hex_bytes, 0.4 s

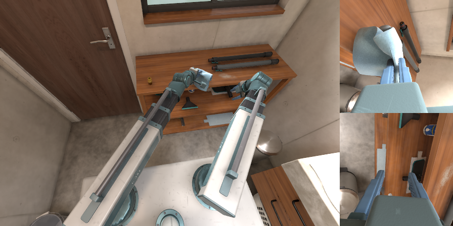R 393 663 553, -6 90 42, -14 -43 89, 44. L 174 558 629, 51 46 72, 26 -89 38, 8. Camera 1557, 0 85 53, 100 0 0

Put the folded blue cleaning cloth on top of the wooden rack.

80080080080080080072A88195AA977F5375A4BF04
